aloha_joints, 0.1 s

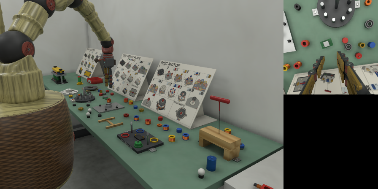R joints -46 43 21 66 0 50 45, 531 519 93, 0 -1 -100, -2 100 -1, 39. Torso joints 256. Base. Camera 98 -934 449, 40 87 -28, 91 -42 -1
[-0.805, 0.749, 0.375, 1.144, -0.007, 0.874, 0.788, 0.29, 0.256, 0.000, 0.000, 0.000]

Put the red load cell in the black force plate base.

[-0.841, 0.885, 0.309, 0.990, 0.005, 0.942, 0.825, 0.29, 0.256, 0.000, 0.000, 0.000]
